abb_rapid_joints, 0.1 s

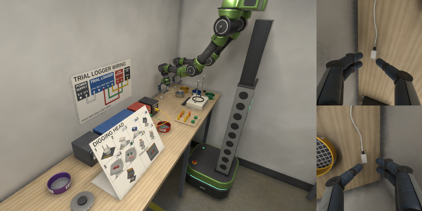R joints -1 25 61 -2 -109 -2, 613 -219 75, 29 0 -96, 96 6 29, 30, tips 0 -24 146, 12 23 146, -12 23 146. L joints -13 25 61 5 -108 15, 599 103 75, 29 2 -96, -96 -2 -29, 30, tips 0 24 146, 12 -23 146, -12 -23 147. Torso joints 805. Base. Camera -207 1487 766, 46 -75 -47, -84 -54 4
T_ROB_R: MoveAbsJ [-0.7,25.1,60.7,-2.1,-108.7,-2.5], vmax, fine, tool0;
T_ROB_R: g_MoveTo 30.2;
T_ROB_R: Set_thumb [0.0,-24.3,145.8];
T_ROB_R: Set_index [11.5,23.2,146.5];
T_ROB_R: Set_middle [-11.5,22.9,146.3];
T_ROB_L: MoveAbsJ [-13.3,24.9,61.1,4.9,-108.3,15.4], vmax, fine, tool0;
T_ROB_L: g_MoveTo 29.6;
T_ROB_L: Set_thumb [0.0,23.9,145.6];
T_ROB_L: Set_index [11.5,-22.6,146.5];
T_ROB_L: Set_middle [-11.5,-23.0,146.6];
Set_torso [805.4];
Set_base [0.0,0.0,0.0];

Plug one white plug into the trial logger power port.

T_ROB_R: MoveAbsJ [-0.3,26.5,57.9,-1.6,-108.9,-1.9], vmax, fine, tool0;
T_ROB_R: g_MoveTo 30.3;
T_ROB_R: Set_thumb [0.0,-24.2,145.8];
T_ROB_R: Set_index [11.5,23.2,146.4];
T_ROB_R: Set_middle [-11.5,23.0,146.2];
T_ROB_L: MoveAbsJ [-13.0,26.5,57.8,6.1,-108.3,16.4], vmax, fine, tool0;
T_ROB_L: g_MoveTo 29.2;
T_ROB_L: Set_thumb [0.0,23.2,144.8];
T_ROB_L: Set_index [11.5,-22.6,146.4];
T_ROB_L: Set_middle [-11.5,-23.1,146.5];
Set_base [0.1,-0.1,0.0];
